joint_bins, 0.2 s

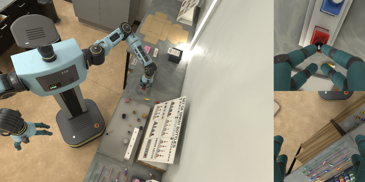R joints -19 131 45 121 132 -85 -38, 358 -202 399, 0 0 -100, 0 100 0, 112, tips 19 -66 131, 19 66 131, -19 66 131, -19 -66 131. L joints 87 121 -113 110 -98 65 49, 221 558 97, 0 0 -100, 52 85 0, 5, tips 18 10 130, 19 -11 130, -19 -10 130, -19 10 131. Torso joints 723. Base. Camera 711 15 1198, -37 35 -86, 51 85 13

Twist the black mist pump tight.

128 128 128 128 128 128 128 255 128 128 128 128 128 128 128 128 128 128 128 128 128 126 125 126 128 124 128 0 128 124 126 128 135 125 128 134 124 128 121 124 128 128 128 128
